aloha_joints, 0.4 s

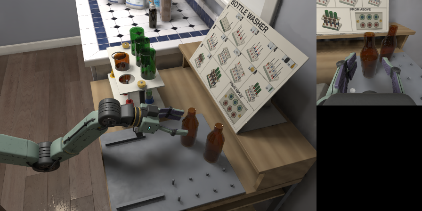R joints -16 34 25 108 -8 -70 -9, 933 -59 915, 92 -12 -36, -13 -99 0, 68. Torso joints 621. Base. Camera 689 -602 1582, 21 68 -70, 96 -28 1
[-0.282, 0.601, 0.429, 1.878, -0.140, -1.221, -0.155, 0.57, 0.621, 0.000, 0.000, 0.000]

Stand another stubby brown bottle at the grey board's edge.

[-0.249, 0.652, 0.424, 1.734, -0.133, -1.126, -0.167, 0.57, 0.621, 0.000, 0.000, 0.000]
